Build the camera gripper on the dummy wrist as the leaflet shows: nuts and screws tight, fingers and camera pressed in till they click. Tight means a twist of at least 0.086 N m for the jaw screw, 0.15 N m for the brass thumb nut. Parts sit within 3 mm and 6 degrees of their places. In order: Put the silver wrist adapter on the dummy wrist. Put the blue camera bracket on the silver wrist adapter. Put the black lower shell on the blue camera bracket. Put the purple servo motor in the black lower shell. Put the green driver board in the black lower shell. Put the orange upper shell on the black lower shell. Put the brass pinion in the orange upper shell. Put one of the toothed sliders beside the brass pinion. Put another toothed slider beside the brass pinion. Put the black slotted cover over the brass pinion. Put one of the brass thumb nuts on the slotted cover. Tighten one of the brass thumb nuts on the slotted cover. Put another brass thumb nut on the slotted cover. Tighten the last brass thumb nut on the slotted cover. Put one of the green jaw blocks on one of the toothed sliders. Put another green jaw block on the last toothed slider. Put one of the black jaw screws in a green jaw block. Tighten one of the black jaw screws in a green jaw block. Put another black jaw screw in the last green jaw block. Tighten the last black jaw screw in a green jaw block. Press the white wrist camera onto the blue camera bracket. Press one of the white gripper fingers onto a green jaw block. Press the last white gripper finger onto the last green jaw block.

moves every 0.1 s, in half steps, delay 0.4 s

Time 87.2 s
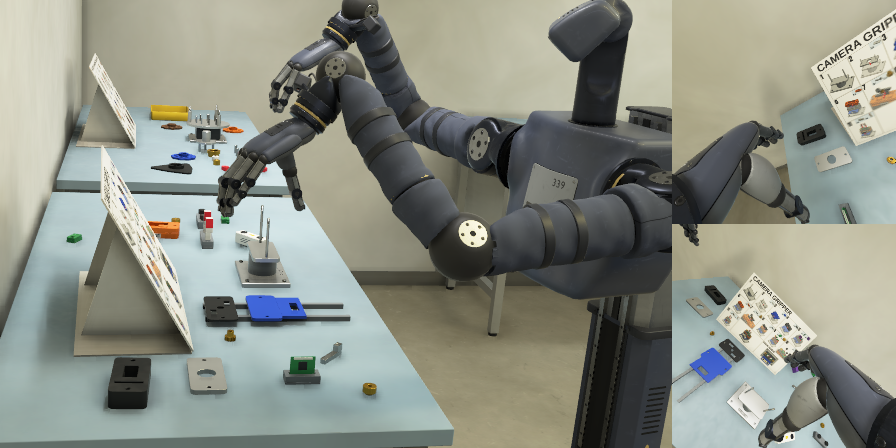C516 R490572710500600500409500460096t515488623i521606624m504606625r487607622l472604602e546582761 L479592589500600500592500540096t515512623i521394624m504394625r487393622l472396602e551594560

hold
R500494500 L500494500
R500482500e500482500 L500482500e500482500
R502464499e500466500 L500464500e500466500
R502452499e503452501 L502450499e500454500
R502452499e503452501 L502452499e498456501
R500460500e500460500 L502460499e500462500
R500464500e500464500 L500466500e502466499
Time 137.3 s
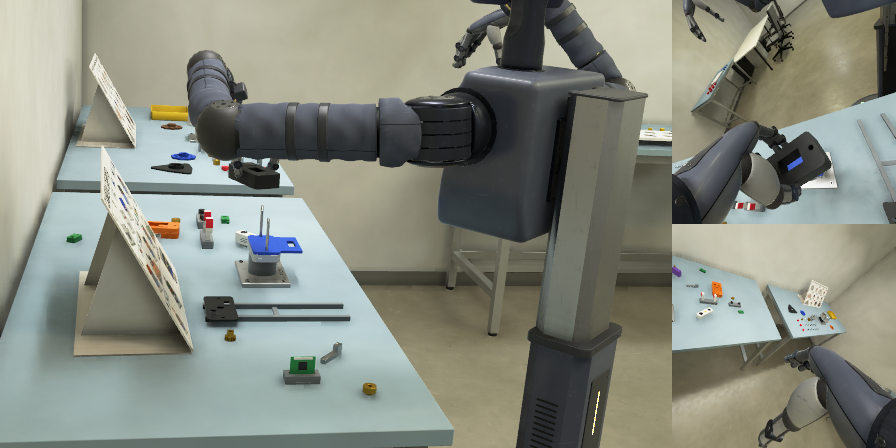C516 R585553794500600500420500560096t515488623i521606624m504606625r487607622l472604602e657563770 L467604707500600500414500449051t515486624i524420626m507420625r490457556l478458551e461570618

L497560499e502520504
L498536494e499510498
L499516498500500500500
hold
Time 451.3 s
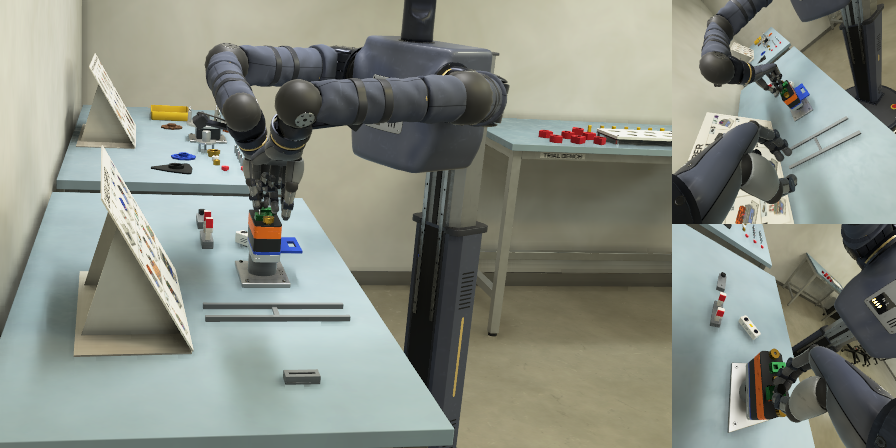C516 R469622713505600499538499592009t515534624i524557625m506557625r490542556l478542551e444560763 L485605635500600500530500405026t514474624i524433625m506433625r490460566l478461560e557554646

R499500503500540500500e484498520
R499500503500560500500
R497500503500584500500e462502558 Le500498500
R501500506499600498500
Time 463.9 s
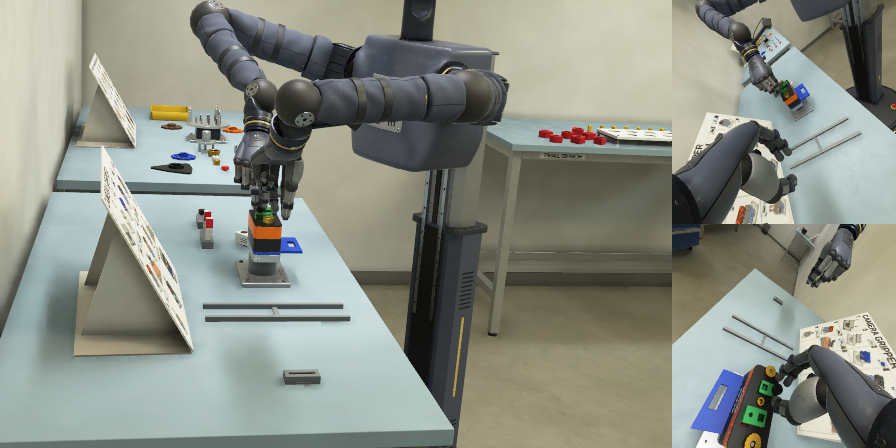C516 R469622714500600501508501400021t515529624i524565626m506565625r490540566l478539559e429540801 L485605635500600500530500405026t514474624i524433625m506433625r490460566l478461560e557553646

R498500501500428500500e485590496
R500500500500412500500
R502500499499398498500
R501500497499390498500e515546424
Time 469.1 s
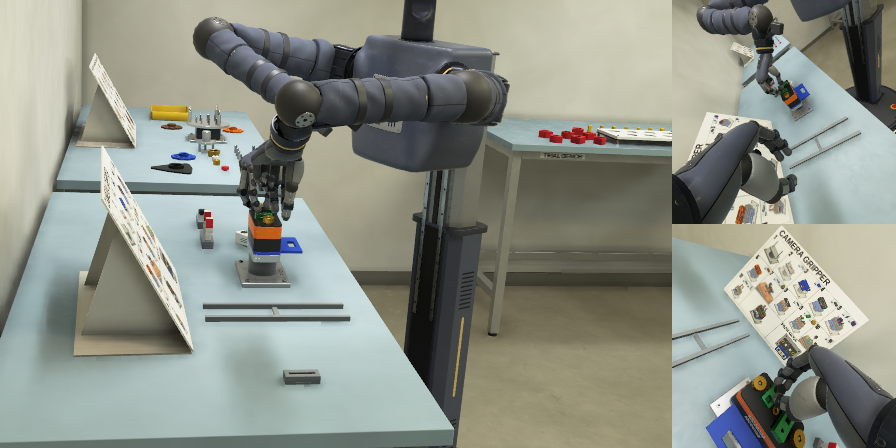C516 R470624713501600499413500451008t514534624i524557625m506558625r490542556l478541552e435549778 L485605635500600500530500405026t514474624i524433625m506433625r490460566l478461560e557553646

hold
R500500500500500500500
hold
hold
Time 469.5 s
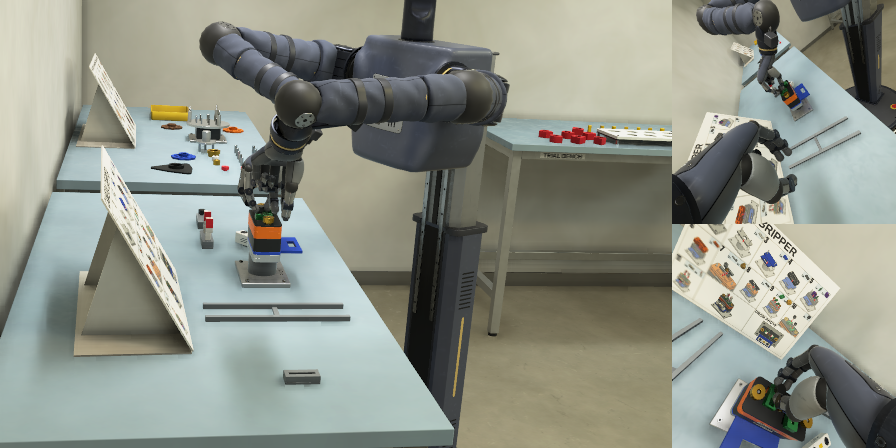C516 R470624713501600500401501483008t514534624i524557625m506558625r490542556l478541552e439550770 L485605635500600500530500405026t514474624i524433625m506433625r490460566l478461560e557553646

Rt502507498i499496499m500496498
Rt499500500i500499500m500499500
Rt500499500i500501500m500502500
R500498500500498500500t500498500i500503500m500503500
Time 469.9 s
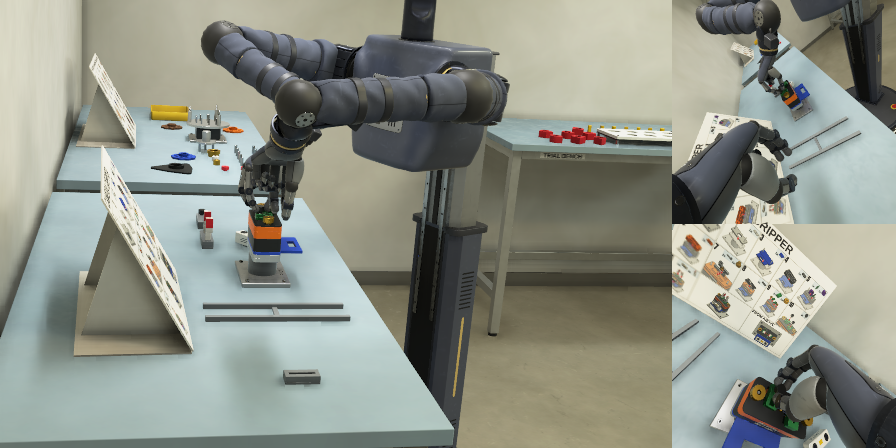C516 R470624713500600499401500485008t514534624i524557625m506558625r490542556l478541552e440549769 L485605635500600500530500405026t514474624i524433625m506433625r490460566l478461560e557553646

R498498501500494500500t500497500i500504500m500504500
R498496501500486500500t500496500i500506500m500505500r500499502l500500501
R498492501500468500500t501496500l500499504
R500490500500446500500t501499500r500499506l500499503
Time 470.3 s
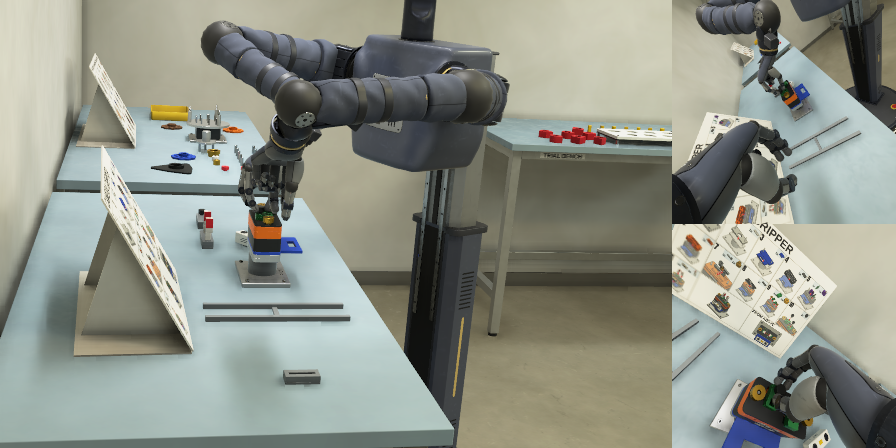C516 R470624713500600499401500485011t514532624i524558626m506559626r490542556l478541552e440549769 L485605635500600500530500405026t514474624i524433625m506433625r490460566l478461560e557553646

R499490503500420500500r500499504l501497504e470474567
R499492503500398500500l501499503e462476590
R499494503500388500500r500500502l501499504e462484603
R499498503499388498500
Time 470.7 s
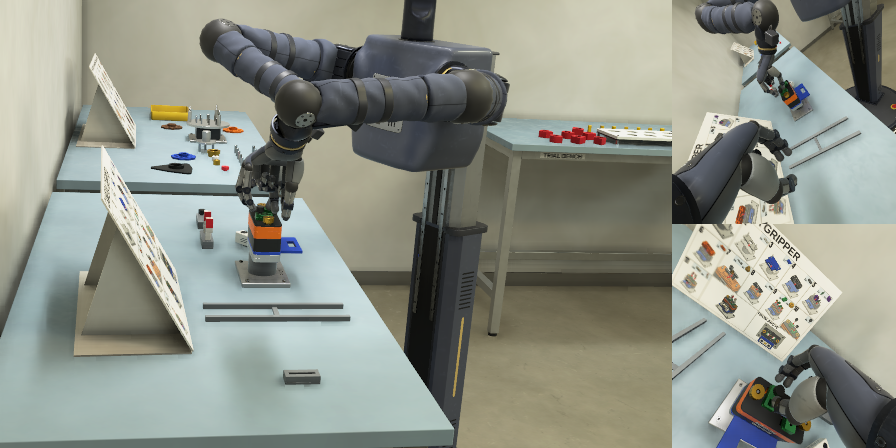C516 R469623713500600500404500473020t514529624i524564626m506564626r490541558l478541553e438548772 L485605635500600500530500405026t514474624i524433625m506433625r490460566l478461560e557553646

R499500503499398498500r500500502e482488580
R500500500499408498500r500500502l500500501
R499498498497422499500
R499498498497436499500r500500502
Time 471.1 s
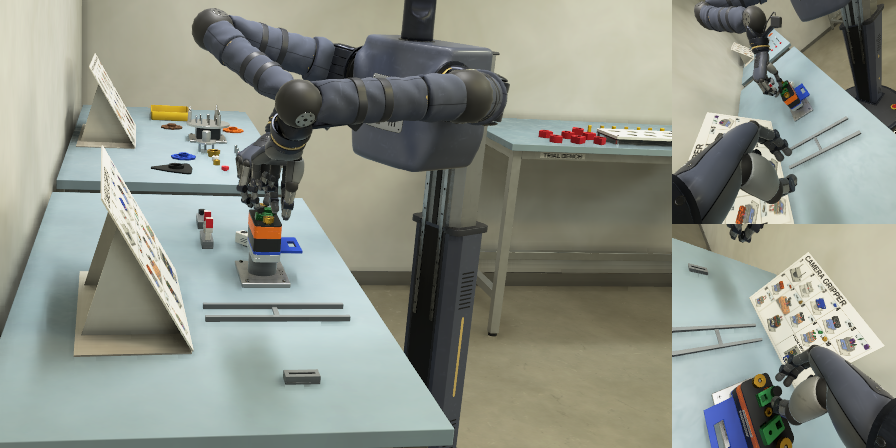C516 R469621713500600501443500418021t515529624i524565626m506565626r490540562l479539557e431544788 L485604635500600500530500405026t514474624i524433625m506433625r490460566l478461560e557553646

R497498499499444498500
R497498499500448500500e492522508
R499500498498448501500
R498502501500440500500e479584511
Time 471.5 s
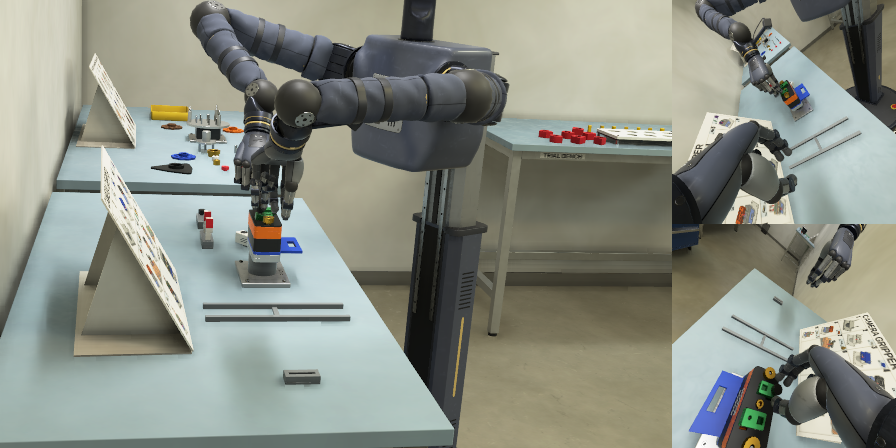C516 R469622713500600501508501400021t515529624i524565626m506565626r491540565l479539559e429540800 L485605635500600500530500405026t514474624i524433625m506433625r490460566l478461560e557553646

R498500501500428500500
R500500500499412498500
R502500499500400500500
R501500497500392500500
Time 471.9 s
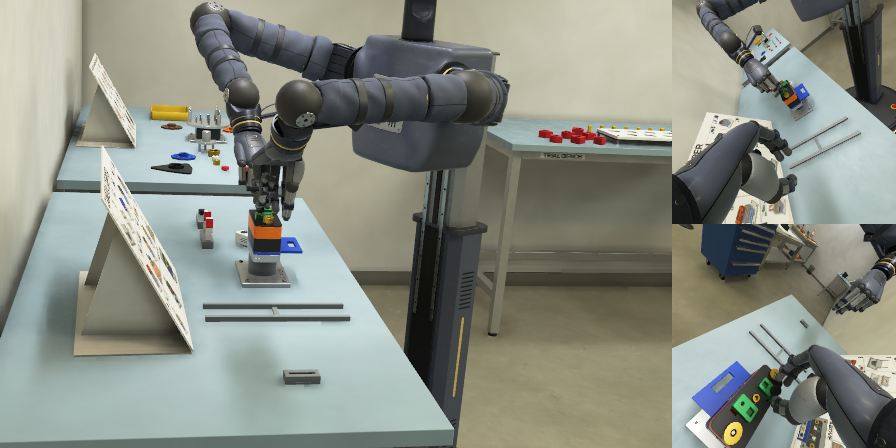C516 R469621713500600500546500411021t515529624i524565626m506565626r491540566l479539559e428543801 L485605635500600500530500405026t514474624i524433625m506433625r490460566l478461560e557553646

R501500497500386500500e527526406
R502500499500384500500
R502500499501388502500
R502502499501398502500e545490411
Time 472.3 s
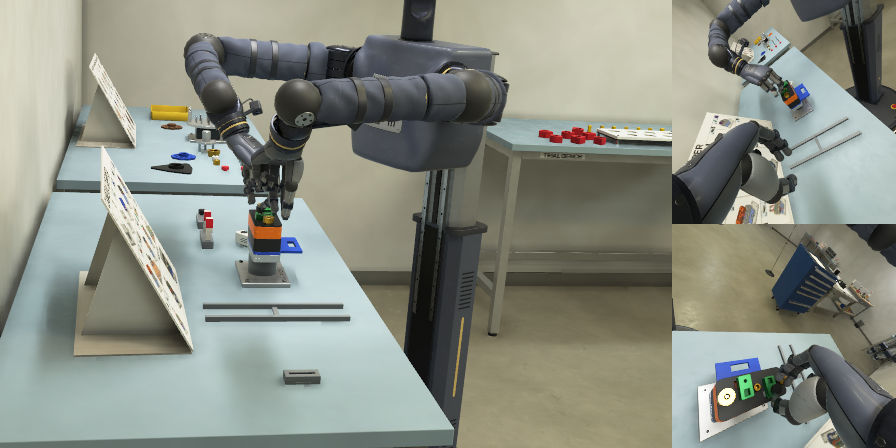C516 R469621713500600500589500454021t515529624i524565626m506565626r491540566l479539559e427560796 L485604635500600500530500405026t514474624i524433625m506433625r490460566l478461560e557553646

R499506498499410503500
R499508498500428504500e534486446
R500512500502446504500e527492460
R498508501501464502500
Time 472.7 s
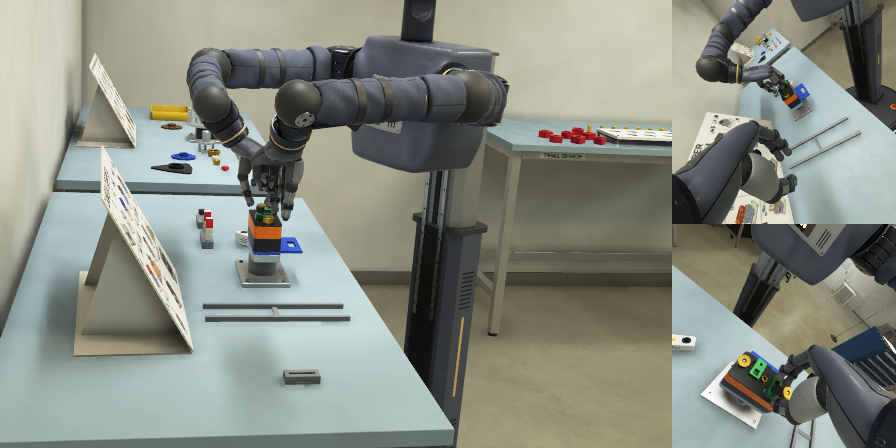C516 R469621713501600499594499534021t515529624i524565626m506565626r491540566l479539559e434565777 L485605635500600500530500405026t514474624i524433625m506433625r490460566l478461560e557553646

R498508501501480502500
R500504500501490502500
hold
hold
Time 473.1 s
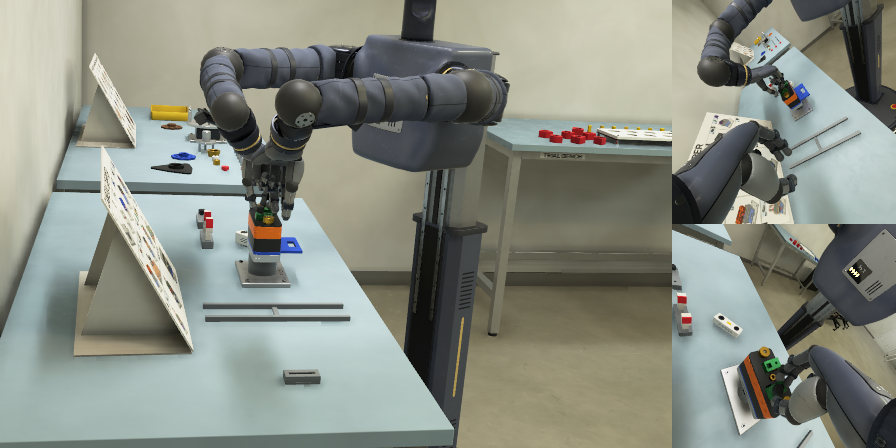C516 R469623712501600500563500578021t515529624i524565626m506565626r491540566l479539559e441563765 L485605635500600500530500405026t514474624i524433625m506433625r490460566l478461560e557553646

R500500500498502501500t500505500i500494500m500494500
hold
Ri500493500m500494500
Rt500504500i500493499m500494499
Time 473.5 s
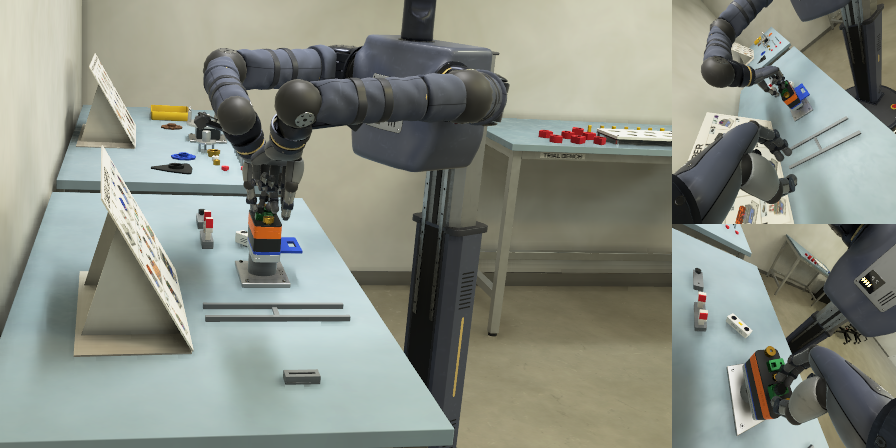C516 R469624712501600500554499584021t515529624i524565626m506565626r491540566l479539559e443563764 L485605635500600500530500405026t514474624i524433625m506433625r490460566l478461560e557553646

R498500501500502500500t500502499i499497499m500498499
R498500501500506500500t501508498i499497499m500497498r500500499l500500499
R500502500500526500500t501514495i498495498m500495497r500500497l501500497
R501500502500550500500t502515495i499494498m500494497
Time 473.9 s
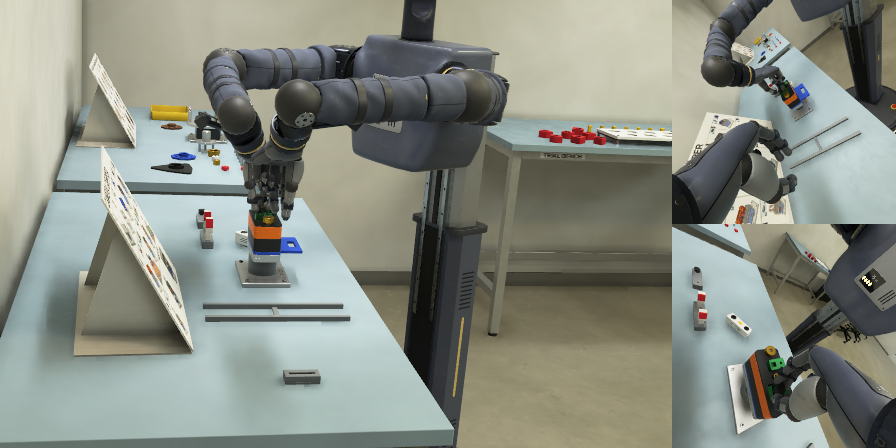C516 R469624712500600500555500584012t515533624i524560626m506560626r491540566l479539559e442563764 L485605635500600500530500405026t514474624i524433625m506433625r490460566l478461560e557553646

R499500503500580500500t502514495i499492497m500492497r500500497e466502552 Le500500500
R499500503500602500500r499500497l501500497
R499500503500612500500e452498592
R499500503499616498500t503513496r500500497
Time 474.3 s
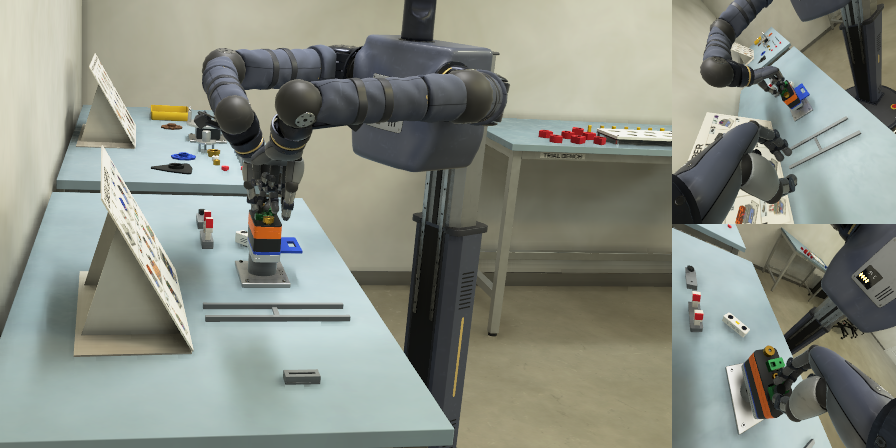C516 R469624712500600500562500579010t515534624i524558626m506559625r491540565l479539558e441564765 L485605635500600500530500405026t514474624i524433625m506433625r490460566l478461560e557553646

R498500501499616498500r500501497l500500498e463482601 Le500500500
R498500501499614498500
R499500503498606501500e483452577
R501498502498598501500t503514496r500501498l500501499e495428550
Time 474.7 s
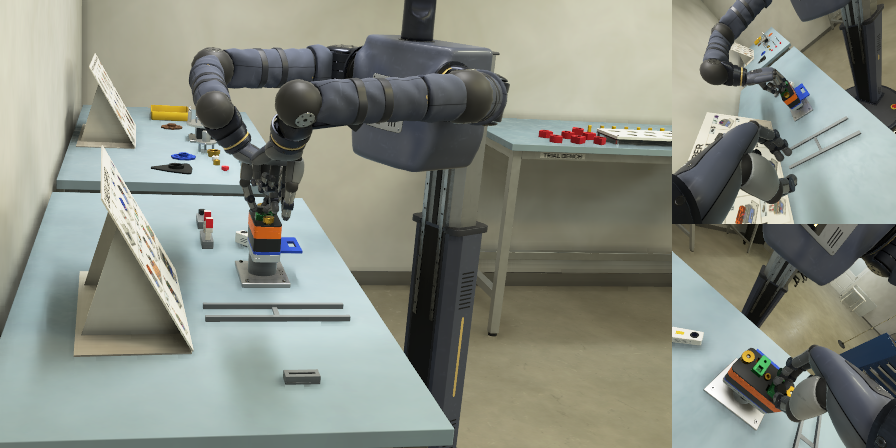C516 R469624713499600500598501522008t514535624i525557625m507559625r490540561l479539555e433564779 L485605635500600500530500405026t514474624i524433625m506433625r490460566l478461560e557553646

R500498500497582499500e507412525
R500500500497566499500
R500500500500556500500r499501499l500501499
R501500502502550499500e523432482
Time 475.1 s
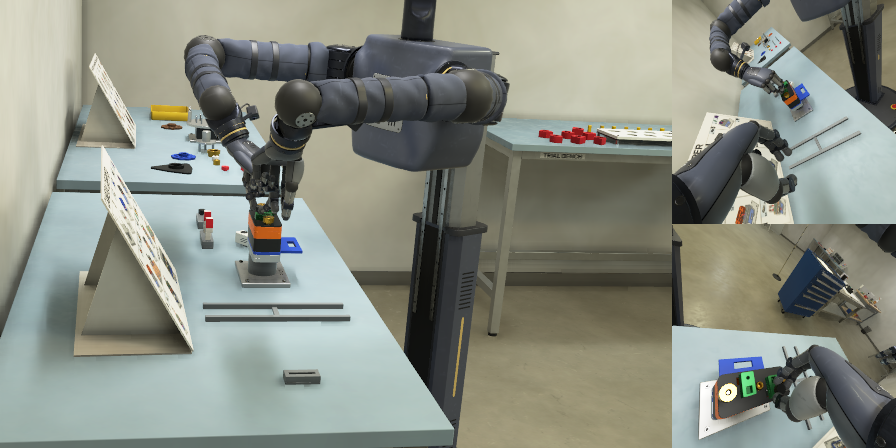C516 R469624713500600501582501443008t515535624i525557625m507559625r490541558l479539553e426558798 L485605635500600500530500405026t514474624i524433625m506433625r490460566l478461560e557553646

R501500502502546499500e507480495
R501500502500554500500e492524506
R500500500500564500500
R500500500498580501500
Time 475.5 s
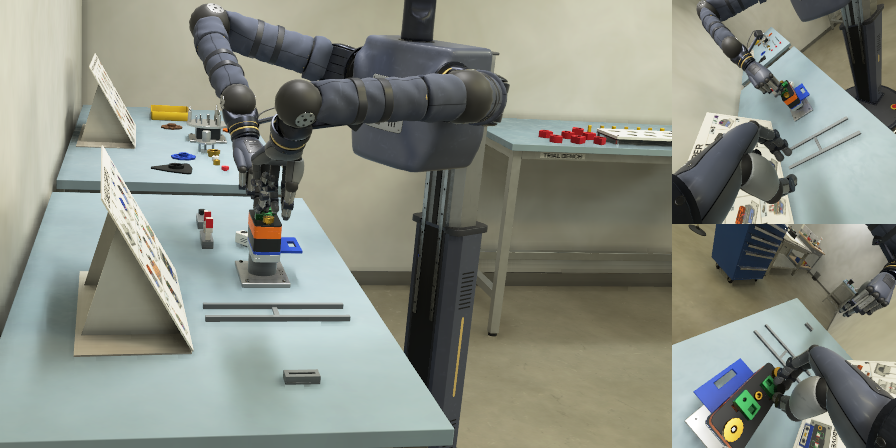C516 R469624713500600500543500410008t515535624i525557625m507558625r490542557l479540552e429540799 L485604635500600500530500405026t514474624i524433625m506433625r490460566l478461560e557553646

R499500498498592501500
R501500497500604500500e512524432
R501500497500610500500
R501500497501608502500e535510400
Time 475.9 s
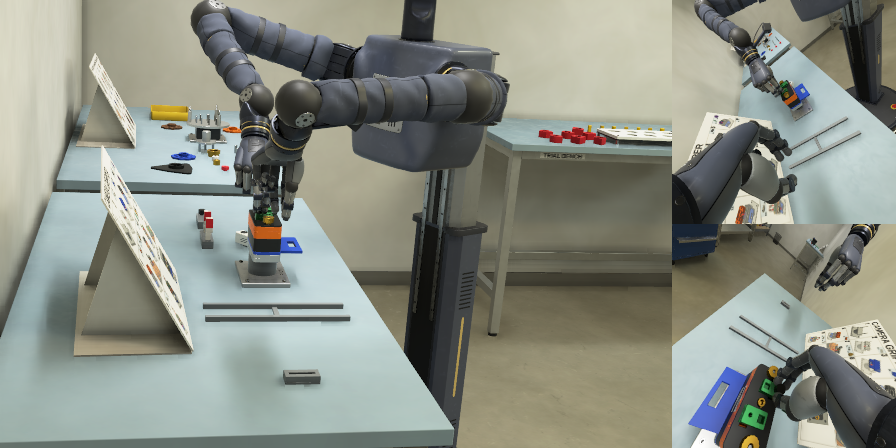C516 R469624713501600501505501400008t515535624i525558625m507558626r490542557l478541551e429541799 L485605635500600500530500405026t514474624i524433625m506433625r490460566l478461560e557553646

R501500497503598501500
R502498499503580501500
R501500502503564501500e529502446
R499500503503544501500
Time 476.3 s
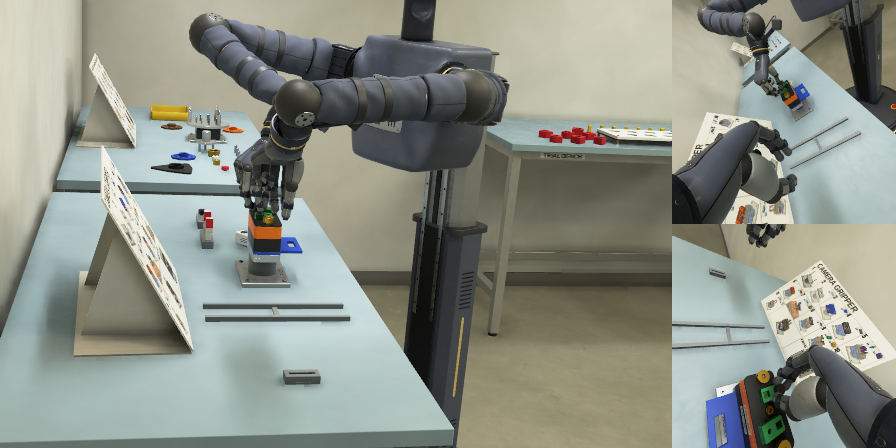C516 R469624713501600499436500423008t515535624i525558625m507558626r490542557l478541551e431548787 L485605635500600500530500405026t514474624i524433625m506433625r490460566l478461560e557553646

R500500500500526500500
R500500500500514500500t504514496r500501499l500501499
Re506496493
hold
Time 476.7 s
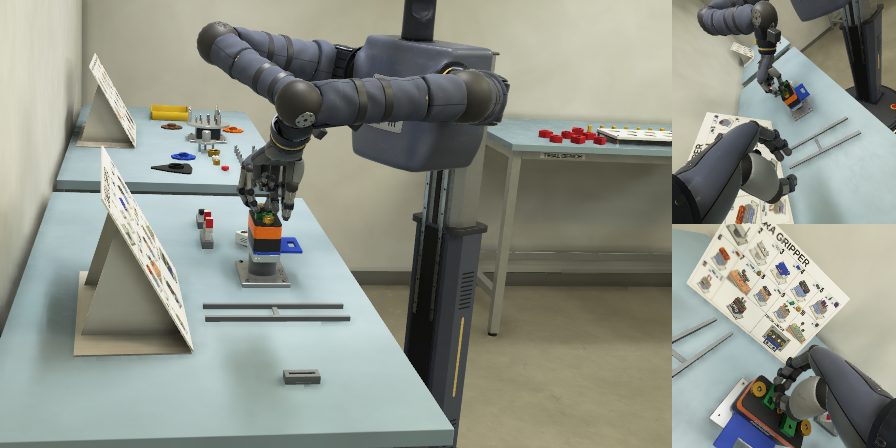C516 R470624713501600499404500473008t515535624i525558625m507558626r490542557l478541551e438550772 L485605635500600500530500405026t514474624i524433625m506433625r490460566l478461560e557553646

hold
Rt502509497i499496498m499496498
Rt500501500i500499500m500499500
R498500501500498500500t500499500i500501500m500501500
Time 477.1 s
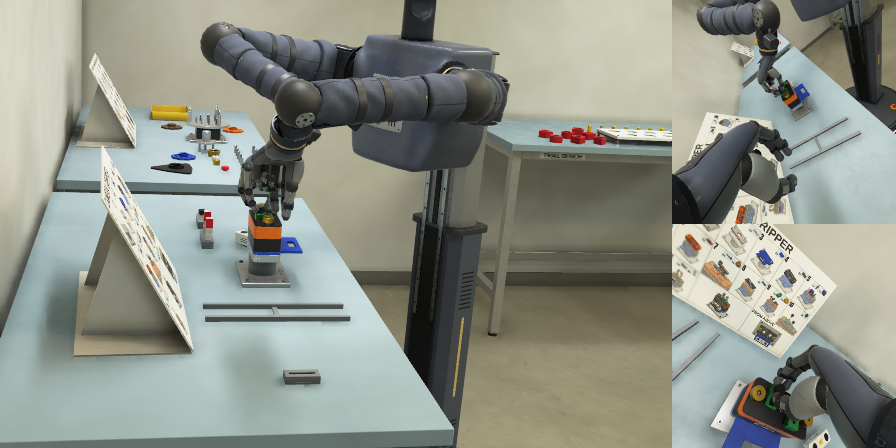C516 R470624713500600500401500486008t516534624i525558625m507558625r490543556l478542551e440550769 L485605635500600500530500405026t514474624i524433625m506433625r490460566l478461560e557553646

Rt500497500i500502500m501503500
R500498500500494500500t500497500i500504500m500504500
R500496500500486500500t500495500i500506500m500506500r500499502l500499501
R500492500500468500500i499505500l501497503
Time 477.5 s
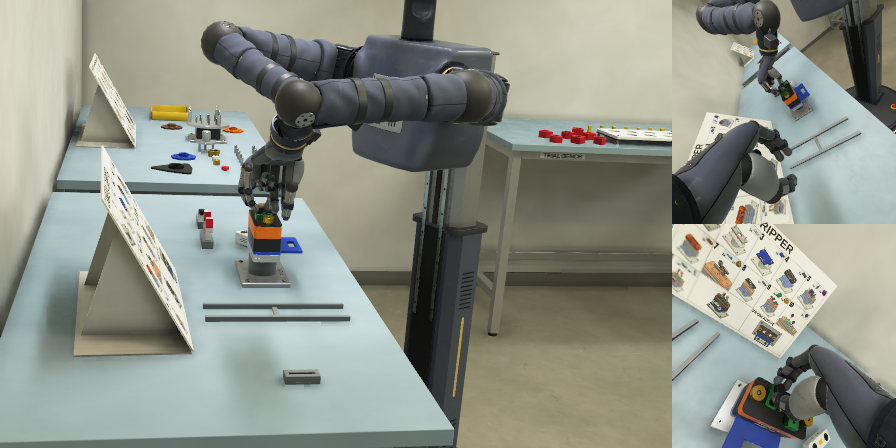C516 R470624713500600500401500486009t516534624i525558625m506558626r490543556l478542551e440549769 L485605635500600500530500405026t514474624i524433625m506433625r490460566l478461560e557553646

R501490502500446500500t500498500r500498506l500499504
R499490503500420500500r500499504l501499503e468474568
R499492503500398500500t500501500r500497504l501500506e462476590
R499496503499388498500r500498503l501499504e465488600
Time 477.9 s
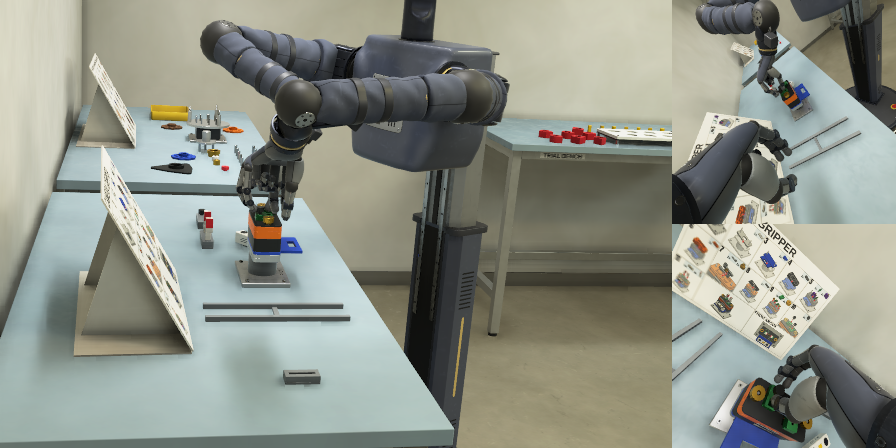C516 R469623712500600500402500480017t516530625i525562626m507563626r490543556l478542551e439549770 L485605635500600500530500405026t514474624i524433625m506433625r490460566l478461560e557553646

R499498503499388498500m500499500r500499503l500500504
R498498501497398499500l500500502e482486580
R500498500497408499500r500500502
R500500500499422498500r500501502
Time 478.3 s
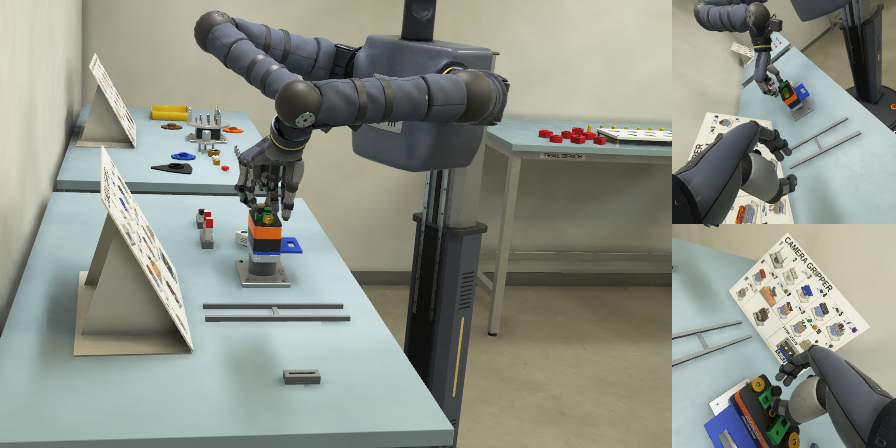C516 R469622713500600501427500431022t515528625i524565625m507565626r490540561l478539555e433545783 L485605635500600500530500405026t514474624i524433625m506433625r490460566l478461560e557553646

R499500498499436498500
R498498496497444499500
R497498497498448501500e491528508
R497500499500448500500e478570516
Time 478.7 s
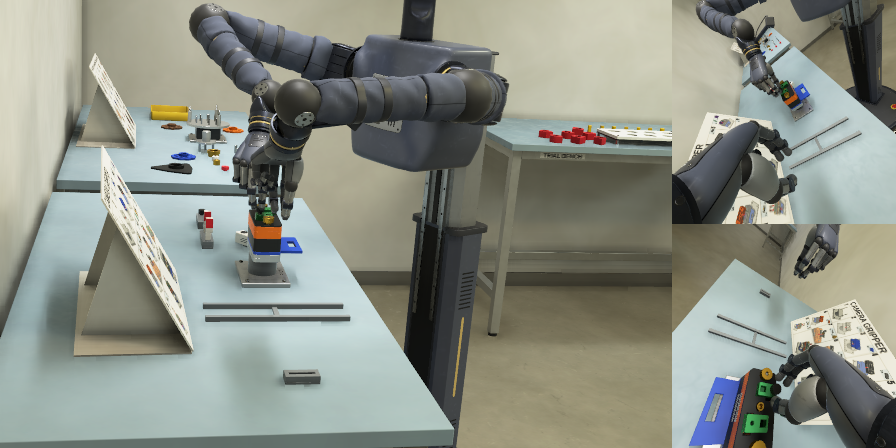C516 R469622713500600501494501400021t516529625i524565625m507565626r490539565l478539559e429541799 L485604635500600500530500405026t514474624i524433625m506433625r490460566l478461560e557553646

R499502503500440500500
R498500501500428500500
R500500500500412500500
R502500499500400500500
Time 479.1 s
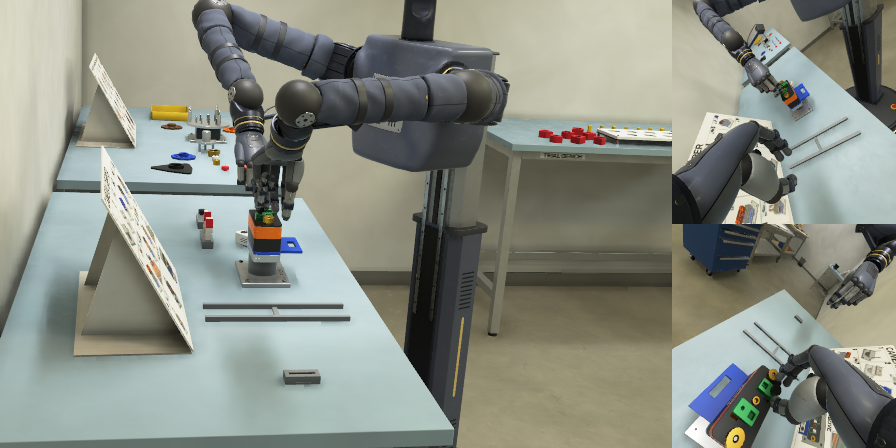C516 R469621712500600500537500407021t516529625i524565625m507565626r490540566l478539560e429540801 L485605635500600500530500405026t514474624i524433625m506433625r490460566l478461560e557553646

R501500497499392498500
R501500497500388500500
R501500497500386500500e536512402
R502500499501388502500
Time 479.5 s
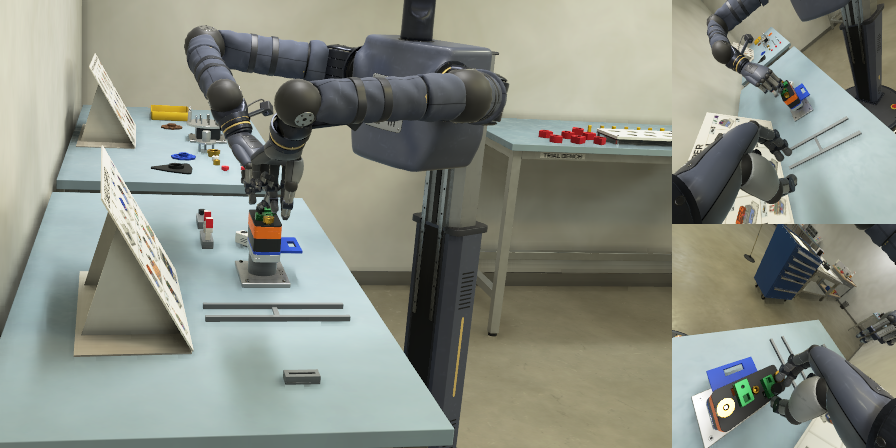C516 R469621713500600500578500438021t516529625i524565625m507564626r490540566l478539560e426557799 L485604635500600500530500405026t514474624i524433625m506433625r490460566l478461560e557553646

R502502499501396502500e545484411
R502504499501408502500
R499508498500428504500
R498512501500446504500e524496466
